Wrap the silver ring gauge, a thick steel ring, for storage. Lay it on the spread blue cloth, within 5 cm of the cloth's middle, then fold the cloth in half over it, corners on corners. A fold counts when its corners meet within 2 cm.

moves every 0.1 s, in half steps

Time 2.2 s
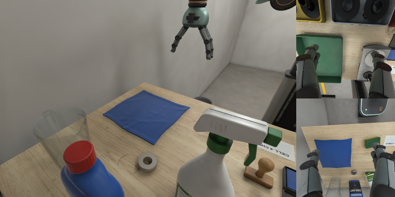C532 R539539395500600500580500440126t500425646i512574647m488574647e569472469 L643564241500600500420500560126t500575645i512426647m488426647e688531301

R503498503 L503498501
R503504503 L503504501
R505516502e499514498 L503518501e499516498
R505534502e501532497 L503534501e499534498
R503544503e501540497 L503544501e499544498
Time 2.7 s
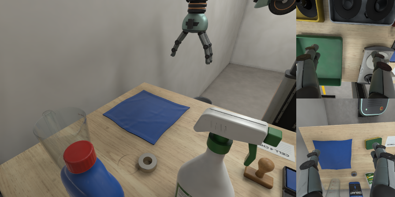C532 R539545395500600500580500440126t500425646i512574647m488574647e569476469 L643569241500600500420500560126t500575645i512426647m488426647e688535301

R503544503e501540497 L503544501e499544498
R503534503e501532497 L504536500e499538498
R505520502 L504522500e497522499
hold
hold
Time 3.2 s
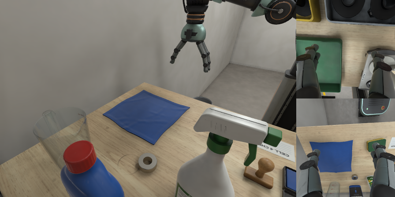C532 R539551395500600500580500440126t500425646i512574647m488574647e569484469 L643576241500600500420500560126t500575645i512426647m488426647e688543301

hold
hold
hold
hold
R499498503499500503500
R493498503497500503500
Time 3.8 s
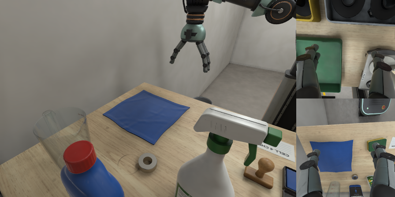C532 R538552395499600499580500440126t500425646i512574647m488574647e569484469 L643576241500600500420500560126t500575645i512426647m488426647e688543301

R485498501495502504500
R477498500492504507500
R470498499490504508500
R463498497489504511500
R458500497489504511500
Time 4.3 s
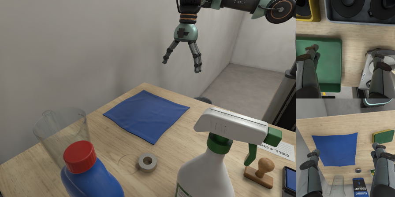C532 R529552394493599492578501438126t500425646i512574647m488574647e568492471 L643576241500600500420500560126t500575645i512426647m488426647e688543301

R454502496487506511500
R450504498486508514500e493570503
R445506495484510515500e493586498
R444510493484510515500e494578489
R446512493486512514500e494572483
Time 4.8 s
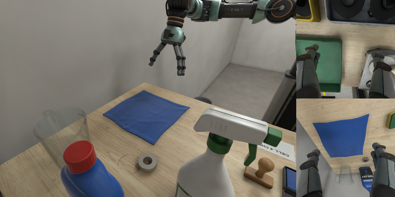C532 R513554392480596480573500431126t500425646i512574647m488574647e567508471 L643576241500600500420500560126t500575645i512426647m488426647e688543301

R446516488486512514500
R449520483487514511500
R452526480489514511500
R455528472489514511500
R461530465490512508500
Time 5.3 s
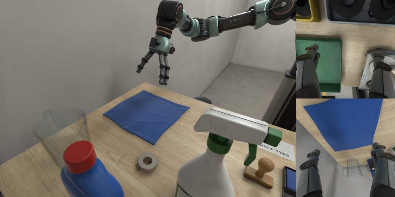C532 R499561386469591473564499423126t500425646i512574647m488574647e566530462 L643576241500600500420500560126t500575645i512426647m488426647e688543301

R469532458491512505500
R477534451493512505500
R485534444495510504500
R492530439497508503500
R500528432499506503500
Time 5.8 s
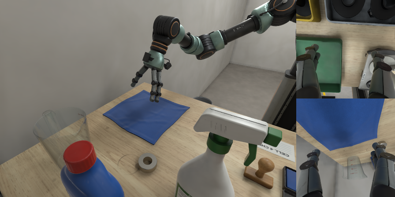C532 R493570371465589471557496418126t500425646i512574647m488574647e567546442 L643576241500600500420500560126t500575645i512426647m488426647e688543301

R507524427499504503500
R513520422500504500500
R517514425
R523510425
R526506428503500501500
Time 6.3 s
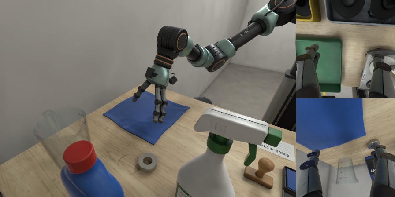C532 R496575351464589472555496417126t500425646i512574647m488574647e571553419 L643576241500600500420500560126t500575645i512426647m488426647e688543301

R528500432503498501500 L503498503
R528496438503498501500
R528496444503498501500
R527494451503498501500
R522492462503498501500
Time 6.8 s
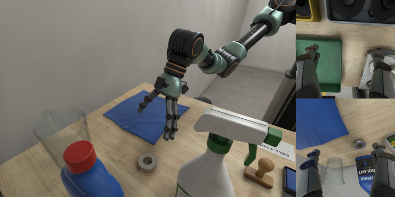C532 R502575335464590474557499418126t500425646i512574647m488574647e576553403 L643576241500600500420500560126t500575645i512426647m488426647e688544301

R517492470503498501500
R512494481
R509496490
R506498498
hold
hold
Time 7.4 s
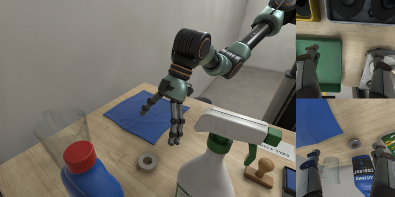C532 R504575331464590475557500418126t500425646i512574647m488574647e578553398 L643576241500600500420500560126t500575645i512426647m488426647e688544301

hold
hold
R503496501
R503494503
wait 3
R500512483t500505500i500495500m500495500
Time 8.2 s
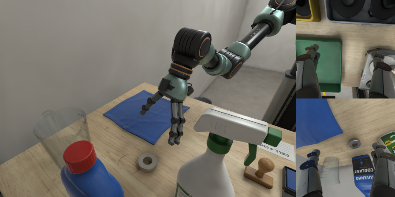C532 R504574331464590475557500418126t500425646i512574647m488574647e578553398 L643576241500600500420500560126t500575645i512426647m488426647e688544301

R497530463500498500500t500509500i500491500m500491500
R492544445t500512500i500489500m500489500
R488550440501500502500t500510500i500489500m500489500
R485552450t500508500i500489500m500489500
R486544469t500506500i500489500m500489500
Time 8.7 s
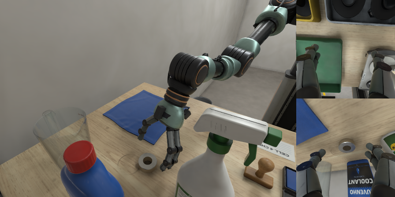C532 R501588318465590475558500418099t500441646i512556647m488556647e580546387 L643576240500600500420500560126t500575645i512426647m488426647e688544301

R489538483t500505500i500496500m500496500
R491528493t500506500i500496500m500496500
R495516498t500498500
Rt500507501i500490500m500490500
Rt500503500i500499500m500499500
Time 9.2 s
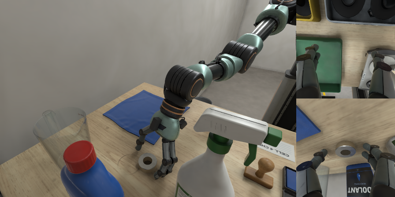C532 R499593315464590475558500418084t500447647i512549647m488548647e579541384 L643576241500600500420500560126t500575645i512426647m488426647e688544301

Rt500508500i500495500m500495500
Rt500500499i500503500m500504500
hold
Rt500501499i500497499m500497499
Rt500505500i500496500m500496500
Ri500495500m500496500
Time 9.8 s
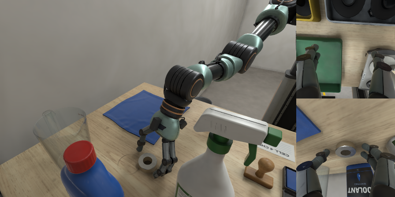C532 R499593315464590475558500418078t500452646i512547646m488546647e579541384 L643576241500600500420500560126t500575645i512426647m488426647e688544301

Rt500504500i500495500m500495500
Ri500495500
Ri500495500m500495500
Rt500502500i500495500m500495500
Rt500503500i500495500m500495500
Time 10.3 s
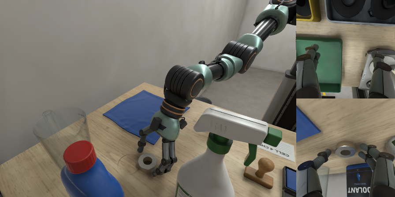C532 R499593315464590475558500418069t500455646i512542646m488540647e579541384 L643576241500600500420500560126t500575645i512426647m488426647e688544301

Rt500504500i500495500m500495500
Rt500505500i500495500m500495500
Rt500505500i500495500m500495500
Rt500505500i500495500m500495500
Rt500505500i500495500m500495500
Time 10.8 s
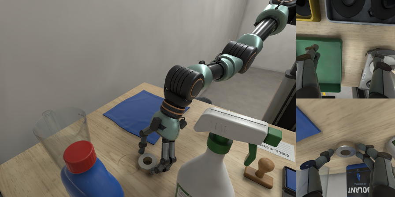C532 R499593315464590475558500418056t500462646i512537646m488533647e579541384 L643576241500600500420500560126t500575645i512426647m488426647e688544301

Rt500505500i500495500m500495500
Rt500505500i500495500m500499500
Rt500505500i500495500
Rt500500499i500495500
Rt500499500i500495500
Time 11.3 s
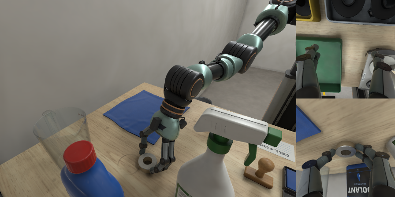C532 R499593315464590475558500418050t500465646i512531646m488533647e579541384 L643576241500600500420500560126t500575645i512426647m488426647e688544301

Ri500495500
Ri500495500
Rt500505499i500497499m500496499
R503496503t500516497i500490498m500489498
R501484504t500525493i500483495m500482495
R503468503t500526491i500480494m500480494
R508456505t500526491i500477493m500479494
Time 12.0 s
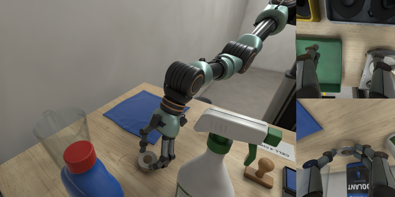C532 R499589315464590475558500418042t500469645i512530646m488528646e579541384 L643576241500600500420500560126t500575645i512426647m488426647e688544301

R514454508i500475493m500482496
R514458510t500525492
R512468510m500482495
R509482507
hold
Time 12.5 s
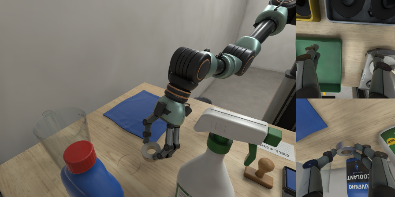C532 R501583317464590475558500418042t500470645i512530647m488527647e579544386 L643576241500600500420500560126t500575645i512426647m488426647e688544301

hold
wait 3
R503494501
hold
hold
hold
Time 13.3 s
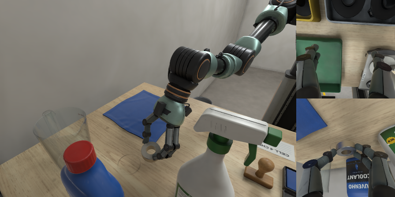C532 R501582317464590475558500418042t500470645i512530647m488527647e579544386 L643576241500600500420500560126t500575645i512426647m488426647e688544301

R505496526500504500500
R506494551498510501500
R508496572499514503500
R508496584499518503500
R509498591499520503500
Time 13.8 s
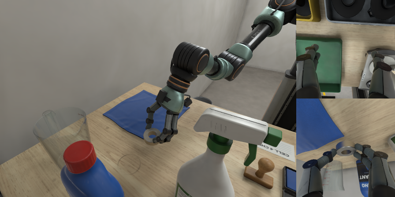C532 R502582333460589479548500412042t500470645i512530647m488527647e580554397 L643576241500600500420500560126t500575645i512426647m488426647e688544301

R508496593497520503500
R511498596497520503500
R511496596497522503500
R508496595495520504500
R508498593493520505500
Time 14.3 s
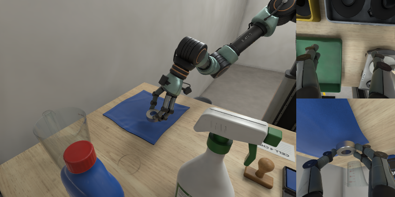C532 R504582358453587483531498405042t500470645i512530647m488527647e579562422 L643576241500600500420500560126t500575645i512426647m488426647e688544301

R509502591493518503500
R508508583493516503500
R507520557494512502500
R505532530
R504532509500502500500
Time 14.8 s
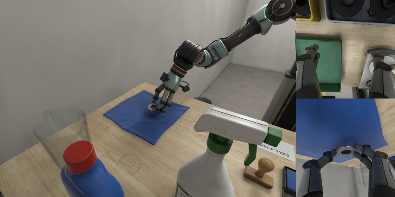C532 R505588373450585484520494402042t500470645i512530647m488527647e578560446 L643576241500600500420500560126t500575645i512426647m488426647e688544301

R503530503t500519495i500480494m500486496
R504516500t500506499i500493499m500495499
Rt500499500i500501500m500501500
R503498503t500498500i500502500m500503500
Rt500497500i500503500m500504500
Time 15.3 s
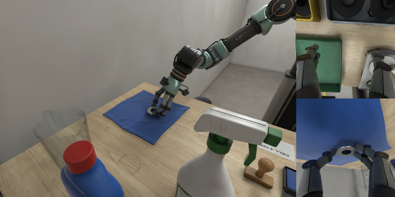C532 R505591373450585485520494402046t500467645i512532647m488529647e579561446 L643576241500600500420500560126t500575645i512426647m488426647e688544301

R503498501t500496500i500504500m500505500
Rt500489500i500511500m500516500
Rt500491500m500514500
Rm500509500
Rt500497500
hold
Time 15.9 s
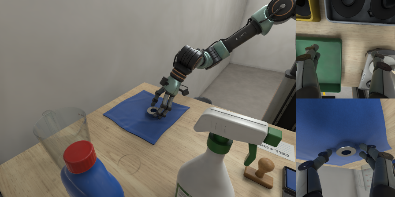C532 R505592373450585485520494402069t500457645i512543647m488543647e579561446 L643576241500600500420500560126t500575645i512426647m488426647e688544301

hold
R503472501502500495500
R500450504506502487500
R488446526507502478500
R479458553507502474500t500505500i500496499m500496500
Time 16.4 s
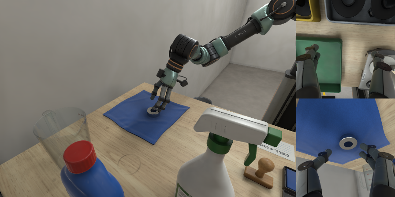C532 R504583377460591488519496402070t500456645i512543647m488543647e575557444 L643576241500600500420500560126t500575645i512426647m488426647e688544301

R470474580506504472500m500495500
R465490594504504471500t500505500i500495500m500495500
R461500600504502471500t500505500i500495500m500495500
R461500596506502470500t500505500i500495500m500495500
R464500591506502472500t500505500i500495500m500495500
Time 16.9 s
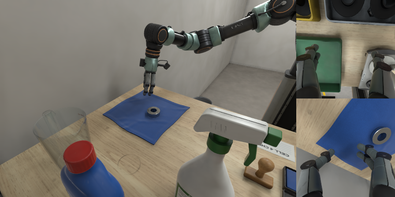C532 R494582402486599493515495401054t500464645i512536646m488536647e567542451 L643576241500600500420500560126t500575645i512426647m488426647e688544301

R468500580507502474500t500501500i500499500m500499500
R477500562505502479500t500507499i500495499m500495499
R488500543503500486500t500502500i500497500m500497500
R496500523503500492500t500507499i500494499m500494499
R501498508t500499501i500500501m500500501
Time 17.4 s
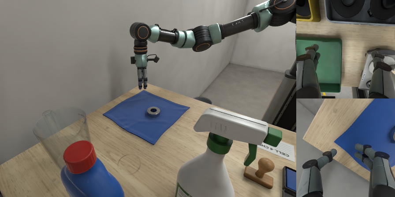C532 R490583414501600496514496401043t500470645i512530646m488530646e563537445 L643576241500600500420500560126t500575645i512426647m488426647e688544301

Rm500501500
R504496500
Rt500498500
hold
R504500500
R511512500
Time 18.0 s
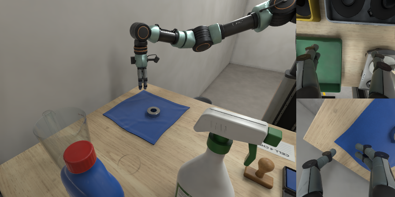C532 R490583414501600497513497401048t500467646i512532647m488532646e563537445 L643576241500600500420500560126t500575645i512426647m488426647e688544301

R517528500501500502500
R518536502
R515538501499502503500
R511532500
R506524500t500504500i500495500m500496500
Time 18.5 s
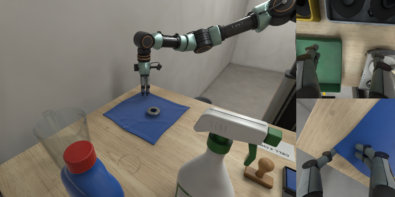C532 R493592414499600497513497401048t500467646i512532647m488532646e566541449 L643576241500600500420500560126t500575645i512426647m488426647e688544301

R505512496t500505500m500495500
R504502494t500505500i500494500
R505500492497500499500t500505500i500494500m500495500
R505500492t500505500i500494500m500495500
R505500492497500499500t500505500i500494500
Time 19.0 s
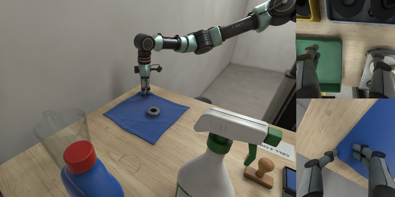C532 R493594413500600496513496401035t500473646i512524647m488525646e566542448 L643576241500600500420500560126t500575645i512426647m488426647e688543301

R505500490t500509500i500494500m500492500
R505502490496500500500t500505500i500494500m500496500
R505500490t500505500i500494500m500496500
R505500492494498500500t500505500i500494500m500496500
R505502492493498498500i500494500m500496500
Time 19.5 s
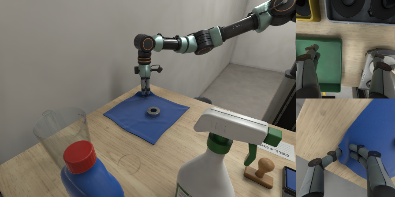C532 R493594410500600493513493401019t500481645i512516647m488518646e566542447 L643576241500600500420500560126t500575645i512426647m488426647e688543301

Rt500505500i500494500m500496500
R504500499497500499500t500504500i500494499m500496500
R504500499t500504500i500494499m500496500
Rt500504500i500494499m500496500
Rt500504500i500495500m500496500
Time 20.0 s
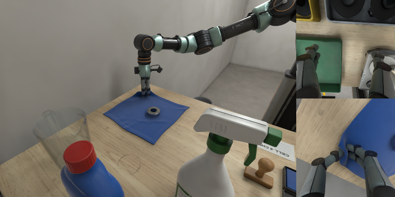C532 R493594409501600491513491401006t500488645i512509647m488513646e566542447 L643576241500600500420500560126t500575645i512426647m488426647e688543301

Rt500504500i500495500m500496500
Rt500504500i500494500m500495500
R506496500501496502500t500505500i500493499m500495500
R510488498502488506500t500500499i500497499m500494500
R512482498505484507500t500500499m500494499
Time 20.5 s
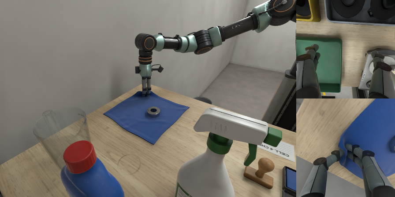C532 R494592409498600492519493402002t500488646i512507648m488508648e566542449 L643576241500600500420500560126t500575645i512426647m488426647e688543301

R513478495505484507500i500498498m500493499
R517478494503482507500m500493499
R519476493503480507500t500509497i500492497m500493497
R521476492504478509500t500519491i500484493m500487493
R526476490504478511500t500527485i500478489m500481488
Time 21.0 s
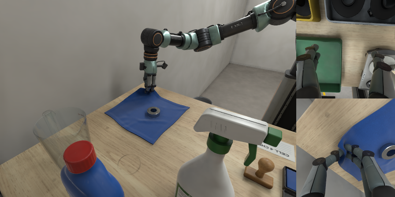C532 R498587407492600495536498407000t500488646i512504647m488505647e567540454 L643576241500600500420500560126t500575645i512426647m488426647e688544301

R530476489505478513500
R529478487505476513500
R531480486505476513500
R531480486505476513500m500481490
R533482485506476511500
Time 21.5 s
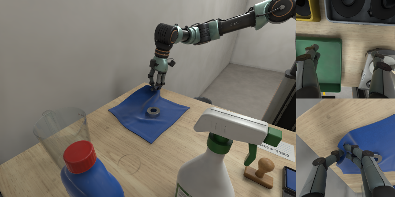C532 R505582403480598498555509417000t500488645i512504647m488504646e569535463 L643576241500600500420500560126t500575645i512426647m488426647e688543301

R535484485506476511500
R535486485508476510500
R535486485508476510500
R537488484508476510500
R535490485509476512500
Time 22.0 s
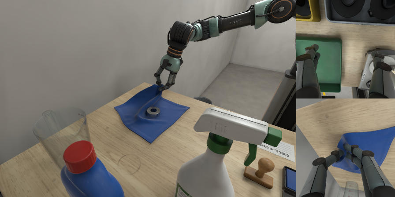C532 R513579398471596500571521432000t500488645i512504647m488504646e569531467 L643576241500600500420500560126t500575645i512426647m488426647e688543301

R533494485508478510500
R534498487508478510500
R532500488508478510500
R528502489507478508500
R528506489507480508500
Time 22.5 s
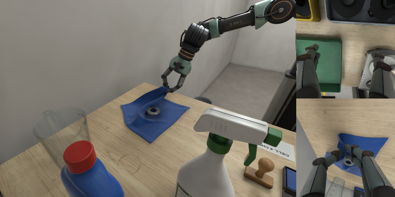C532 R520580394463593500580532450000t500488645i512504647m488504646e570533468 L643576241500600500420500560126t500575645i512426647m488426647e688543301

R526510490505480509500
R526512490505480509500
R524512491507482508500
R524514491509482507500
R522512490507482508500
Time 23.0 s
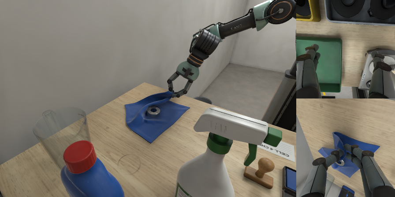C532 R526584391457590499585541467000t500488645i512504647m488503646e574542467 L643576241500600500420500560126t500575645i512426647m488426647e688543301

R522512490507482506500
R522512492507484506500
R522512492507484508500
R521512492507484508500
R521510492509484507500
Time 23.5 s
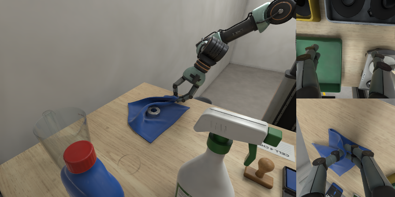C532 R531588388451587498586548483000t500488645i512504647m488503646e580552464 L643576241500600500420500560126t500575645i512426647m488426647e688543301

R521510492509484507500
R519508493507486506500
R517508494507488506500
R512504498503492503500
hold
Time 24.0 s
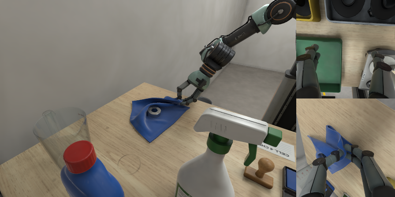C532 R534590386448585497585552495000t500488645i512504647m488503646e586560462 L643576241500600500420500560126t500575645i512426647m488426647e688543301

R503498501
hold
hold
R499494503t500520489i500486492m500488493
R494492502t500512495i500495496m500496497
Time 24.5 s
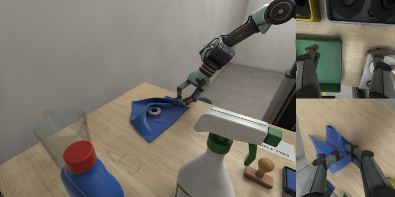C532 R534590386448585497585552495000t500488645i512504646m488503646e585560462 L643576241500600500420500560126t500575645i512426647m488426647e688543301

R490490502t500495500i500512500m500513501
R490490502i500509501m500510501
R490490502t500491500i500514500m500515500
R493488503t500485500i500518500m500518500
R508484503497502499500t500485500i500517500m500517500
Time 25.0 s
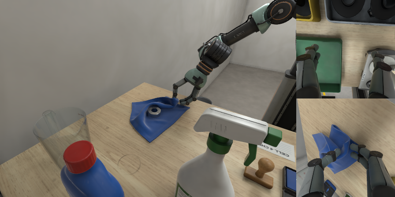C532 R531588386448585497585552495029t500476645i512522646m488523647e583557462 L643576241500600500420500560126t500575645i512426647m488426647e688543301

R531478503492506495500m500511500
R544468505488510492500
R547460506488514490500
R536444504490516485500
R518428502492518479500
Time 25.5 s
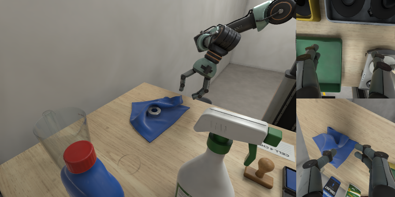C532 R541577386456590494589542480045t500469645i512530647m488530646e576544467 L643576241500600500420500560126t500575645i512426647m488426647e688543301

R479442501492522479500
R440470499492526479500
R412498499493526481500
R399514500494524483500
R397522500496522484500
